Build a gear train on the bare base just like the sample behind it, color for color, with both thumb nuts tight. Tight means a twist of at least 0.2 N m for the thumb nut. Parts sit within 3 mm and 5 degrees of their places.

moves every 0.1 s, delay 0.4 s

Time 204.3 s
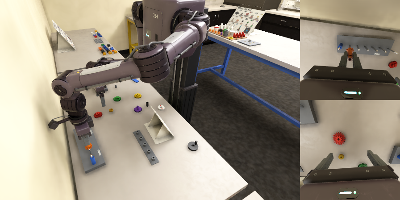C537 R426661456500600500451500587110e494621512 L433649366499600500451499587016e503555361

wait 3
L501500501
L501502501
L501503501
L501504501
L501503501
L501502501
L501501501
L501501501
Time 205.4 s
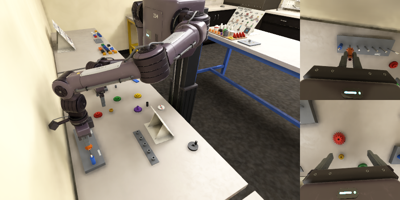C537 R426661456500600500451500587110e494621512 L433650366499600500451499587016e503556362

L501501501
L501501501
L501501501
L501501501
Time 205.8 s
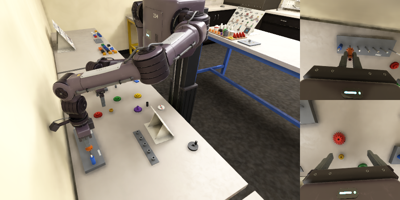C537 R426661456500600500451500587110e494621512 L433652366499600500451499587016e503556362

L501501501
L501501501e495498503
L501502501
L501503501
